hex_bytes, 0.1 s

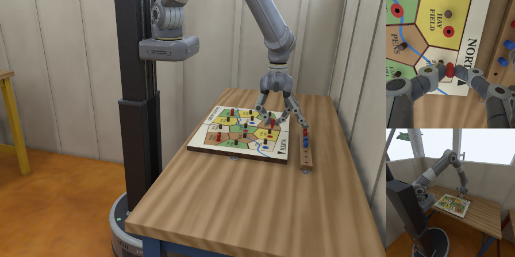R 292 410 1051, 2 100 -1, 97 -3 -24, 8, tips 0 -18 175, 30 95 176, 0 14 178, -30 107 171. Base. Camera 517, 0 39 92, 100 -1 0

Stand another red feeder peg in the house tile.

898739808800800800FFF800800800800800800800800800800800800800800800
